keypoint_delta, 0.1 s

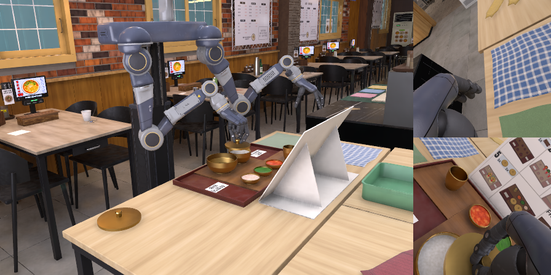R 115 429 1405, 0 100 0, 94 0 -35, 2, tips 12 35 124, 22 44 122, 9 59 125, -10 43 56, -22 41 51. L 482 364 1711, 0 100 0, -94 0 35, 96, tips 15 12 123, 21 -106 124, 4 -106 125, -13 -107 122, -28 -104 102. Base. Camera 547, -1 28 96, 100 4 0

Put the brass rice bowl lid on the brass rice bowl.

R508507527504499497496499501t499517494i500498500m497485493r500500500l500500500 L500500500 B500500500
